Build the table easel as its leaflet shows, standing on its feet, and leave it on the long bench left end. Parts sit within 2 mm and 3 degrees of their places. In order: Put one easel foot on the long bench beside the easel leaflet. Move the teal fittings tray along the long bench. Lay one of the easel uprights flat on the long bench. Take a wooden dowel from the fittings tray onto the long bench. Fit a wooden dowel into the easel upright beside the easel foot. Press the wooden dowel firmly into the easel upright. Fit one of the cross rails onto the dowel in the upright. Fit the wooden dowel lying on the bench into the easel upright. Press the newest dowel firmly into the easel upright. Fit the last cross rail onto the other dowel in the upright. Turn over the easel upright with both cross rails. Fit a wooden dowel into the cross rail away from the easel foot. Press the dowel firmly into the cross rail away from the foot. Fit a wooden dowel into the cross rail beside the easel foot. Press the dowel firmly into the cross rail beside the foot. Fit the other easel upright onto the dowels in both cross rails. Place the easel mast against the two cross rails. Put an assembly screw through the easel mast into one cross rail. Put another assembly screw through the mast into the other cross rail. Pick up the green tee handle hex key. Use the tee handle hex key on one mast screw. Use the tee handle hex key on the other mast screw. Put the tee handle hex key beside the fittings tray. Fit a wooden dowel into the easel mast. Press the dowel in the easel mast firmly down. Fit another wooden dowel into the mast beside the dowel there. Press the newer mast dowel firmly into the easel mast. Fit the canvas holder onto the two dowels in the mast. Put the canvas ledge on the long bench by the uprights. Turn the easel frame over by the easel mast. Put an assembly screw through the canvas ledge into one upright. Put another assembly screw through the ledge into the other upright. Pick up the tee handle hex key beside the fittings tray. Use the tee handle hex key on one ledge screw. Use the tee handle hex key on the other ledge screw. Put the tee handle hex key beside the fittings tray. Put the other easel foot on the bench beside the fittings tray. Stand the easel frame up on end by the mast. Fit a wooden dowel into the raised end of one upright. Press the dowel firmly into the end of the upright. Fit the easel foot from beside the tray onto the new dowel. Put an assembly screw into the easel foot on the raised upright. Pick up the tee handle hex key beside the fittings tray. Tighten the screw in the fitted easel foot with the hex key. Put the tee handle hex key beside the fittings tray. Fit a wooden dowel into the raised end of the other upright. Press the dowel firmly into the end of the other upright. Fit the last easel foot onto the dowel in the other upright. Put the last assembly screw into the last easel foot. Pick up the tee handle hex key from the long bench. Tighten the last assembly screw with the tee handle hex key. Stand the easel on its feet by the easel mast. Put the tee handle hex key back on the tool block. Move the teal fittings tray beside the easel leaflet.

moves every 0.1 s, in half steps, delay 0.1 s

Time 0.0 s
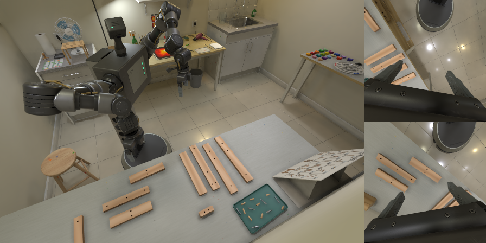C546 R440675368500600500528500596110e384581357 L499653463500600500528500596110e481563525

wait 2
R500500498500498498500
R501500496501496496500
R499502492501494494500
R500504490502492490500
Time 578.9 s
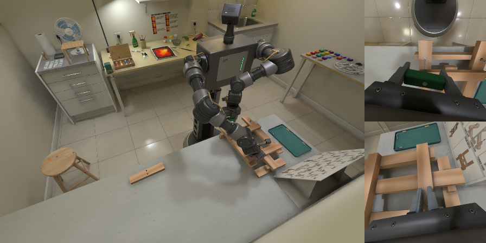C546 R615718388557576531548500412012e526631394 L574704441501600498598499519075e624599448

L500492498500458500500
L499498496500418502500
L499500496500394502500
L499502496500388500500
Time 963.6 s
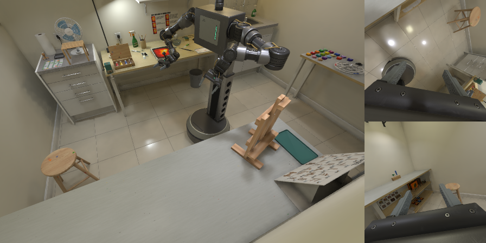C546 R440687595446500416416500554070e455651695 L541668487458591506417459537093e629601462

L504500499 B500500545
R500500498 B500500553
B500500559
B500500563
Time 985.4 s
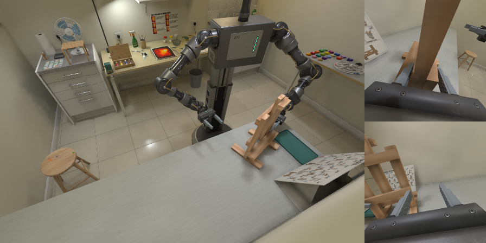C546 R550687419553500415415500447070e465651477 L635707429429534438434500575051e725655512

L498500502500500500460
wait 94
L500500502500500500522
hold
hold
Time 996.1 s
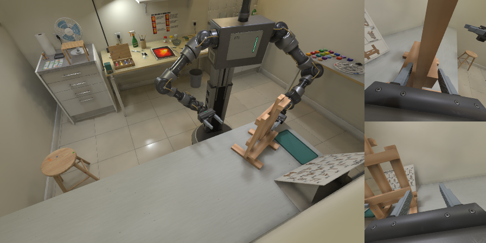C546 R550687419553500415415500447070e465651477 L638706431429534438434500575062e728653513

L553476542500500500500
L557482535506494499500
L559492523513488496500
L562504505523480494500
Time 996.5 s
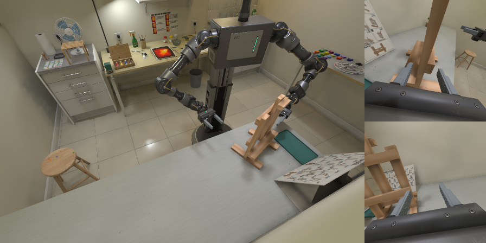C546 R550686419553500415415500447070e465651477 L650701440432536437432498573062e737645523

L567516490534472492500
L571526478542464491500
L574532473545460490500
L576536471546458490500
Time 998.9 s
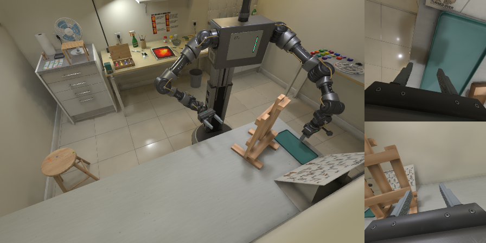C546 R550687419553500415415500447070e465651477 L708732424500600500409500459062e711634478

L496534499
L496532499
L496526499
L498516500
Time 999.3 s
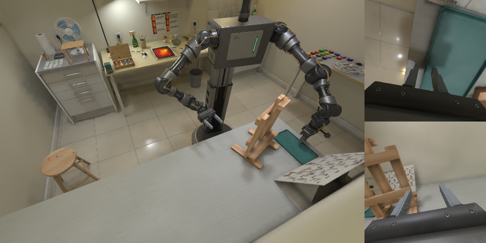C546 R550687419553500415415500447070e465651477 L707739424500600500409500459025e705638476

L500508500
hold
hold
hold
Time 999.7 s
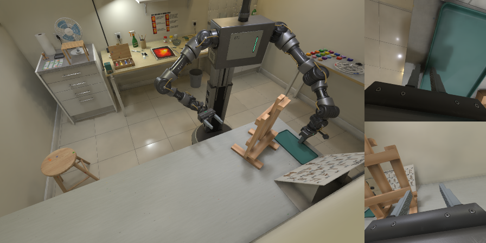C546 R550687419553500415415500447070e465651477 L707740424500600500409500459025e705639476

L502500500500498500475
hold
hold
hold
hold
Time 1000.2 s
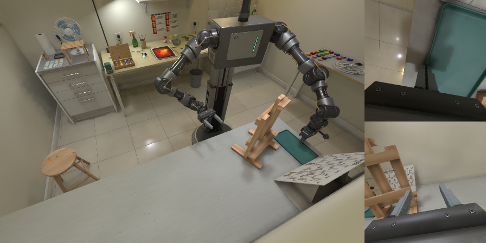C546 R550687419553500415415500447070e465651477 L707741424500600500409500458003e705639476

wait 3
L500498500500500502500
L498496500
L498494500
L498492502497500504500
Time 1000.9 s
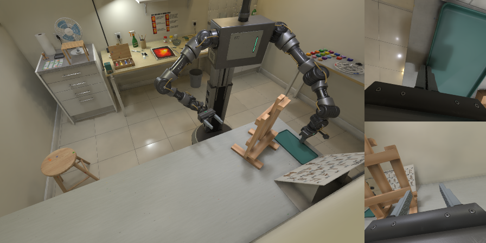C546 R550687419553500415415500447070e465651477 L707740424500600500409500459002e705639476

L499486504
L501478508
L503472509500500502500
L502470511
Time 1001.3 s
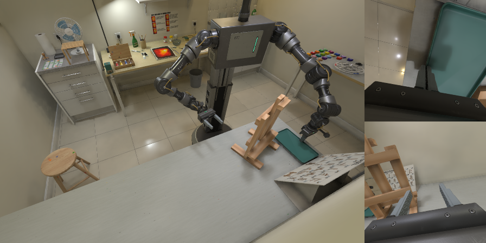C546 R551687419553500415415500447070e465651477 L707737425498600499409498459002e711637479

L503474509
L501482506
hold
hold
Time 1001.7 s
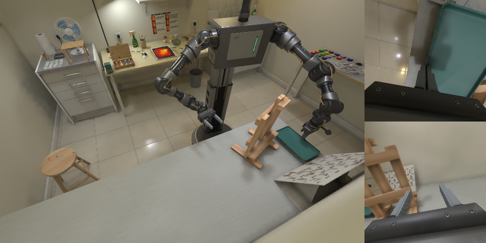C546 R550687419553500415415500447070e465651477 L708733426498600499409498459002e714635480

L500498500500500502500
hold
hold
L507496516500496500500
L518490534500490500500
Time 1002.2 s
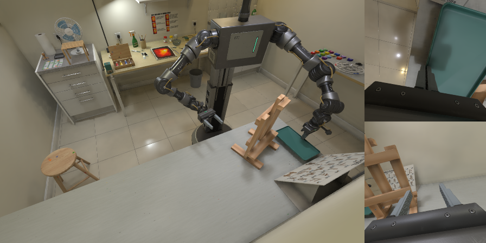C546 R550687419553500415415500447070e465651477 L708733426498600499409497459002e715635481

L537482564500482500500
L548476586500474502500
L544476593502460502500
L529478588502448502500
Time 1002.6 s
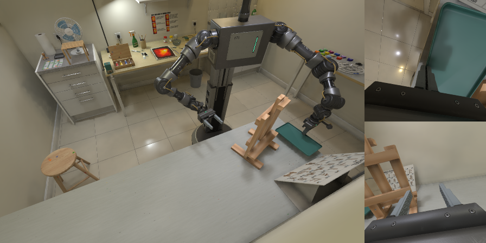C546 R550687419553500415415500447070e465651477 L715729440498600498416498446002e730633496

L506482570502436502500
L487486559502424500500
L479488551502418500500
L476488553500416500500
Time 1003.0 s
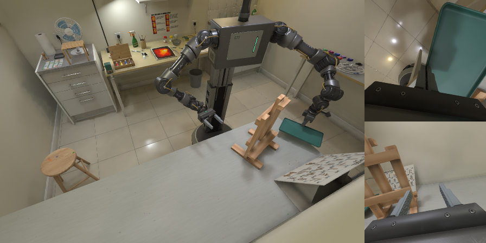C546 R550687419553500415415500447070e465651477 L715726453499600498450498414002e736634507

L478490553500416502500
L478490555500416502500e518492534
L478488555500416502500e518484526
L476486553500416502500e518484526
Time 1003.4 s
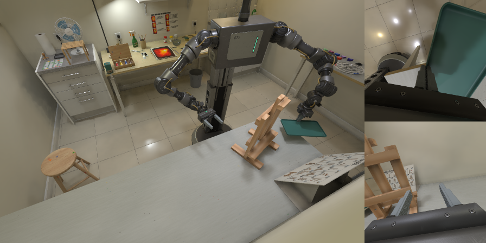C546 R551686419553500415415500447070e465651477 L711724464500600498506498400002e740633515

L478486553502420502500e515484521
L481488549502424502500e513486521
L487492538500440500500e509492518
L491496527500460500500
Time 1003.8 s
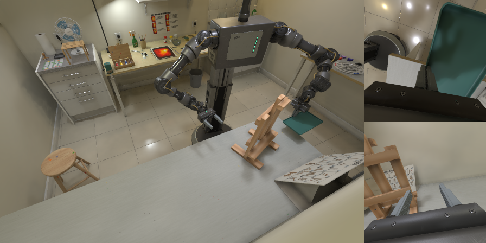C546 R550687419553500415415500447070e465651477 L707722473500600498552498414002e742631518

L496498513500480500500
L499498504
hold
hold
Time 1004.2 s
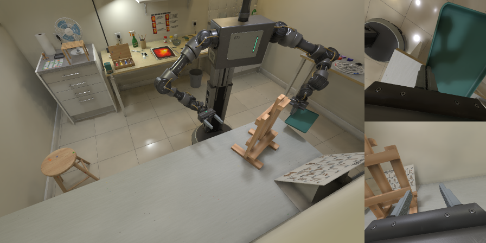C546 R550687419553500415415500447070e465651477 L706722477500600498567499426002e743631520

B498500499
B491500495
B482500489
L497496504498500498500 B473500483
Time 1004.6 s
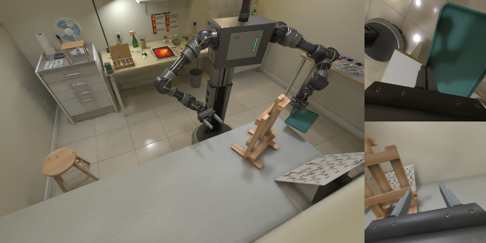C546 R550687420553500415415500447070e464651479 L706722477500600499567499425002e743631521

B464501478
B456501473
R497498504 B448501470
B444502467
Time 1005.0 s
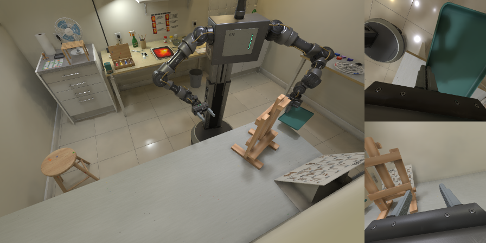C546 R538687438547500412412500453070e457651502 L698722484501600498562498421002e737631526

R499498504 L500498502 B439502463
B435502462
B432502461
B431503459
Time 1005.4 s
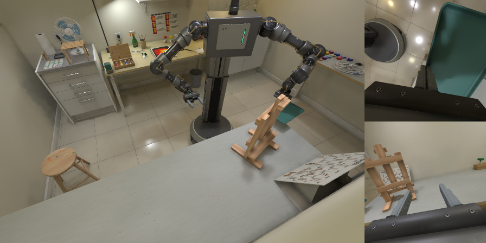C546 R520687475536500407407500464070e447651555 L684722502501600498552498414002e727631539

B431503459
B433503462
B438502465
B443502467
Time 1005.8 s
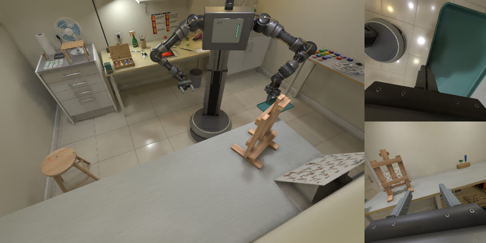C546 R508686510525500403403500475070e444651591 L673721518500600498542498409002e722631548

B449502470
B455501474
L500500498 B462501479
B470501483
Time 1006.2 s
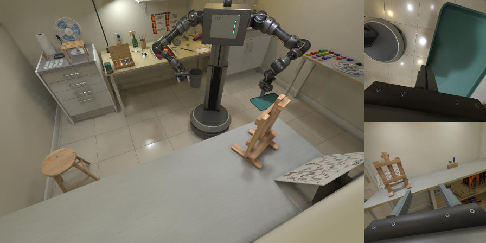C546 R500686544516500401401500484070e445651633 L666721535500600498532498405002e717631561

R503500496 L502500498 B480501488
R501502494 B490500495
B497500496
B500500488
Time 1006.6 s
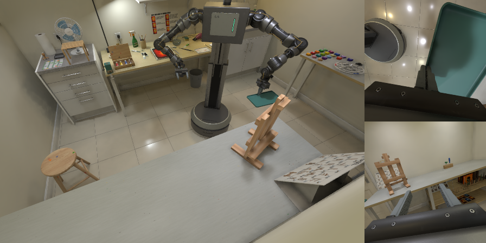C546 R499686554513500401401500487070e446651642 L664721540500600498529498404002e716631564

B501500475
B501500463
L496496501 B500500452
R495500505 B500500443
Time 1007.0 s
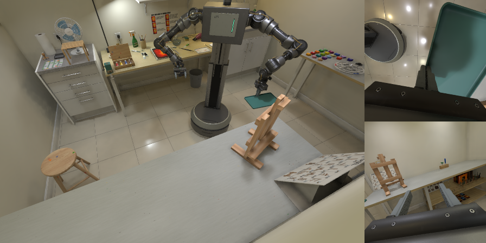C546 R491687561504500400400500496070e445651657 L655722534500600498521498402002e706631551

B500500434
L498500500500502500500 B500500429
B500500427
B500500424
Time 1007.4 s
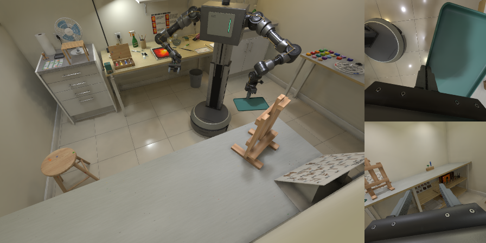C546 R473687584484500401401500516070e448650688 L628722524499600499501499400002e681631529

L500498502498500500500 B500500425
L500498500 B500500427
B500500430
B500500438
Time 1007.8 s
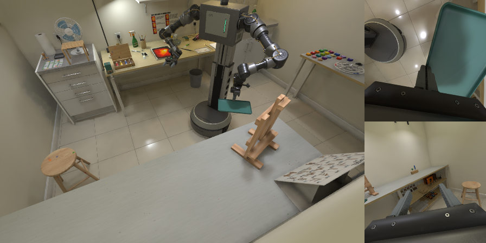C546 R461687610465500406406500535070e456650712 L600722519499600498480498402002e657631516

L502498500 B500500447
B500500456
B500500468
R502498498 B500500480
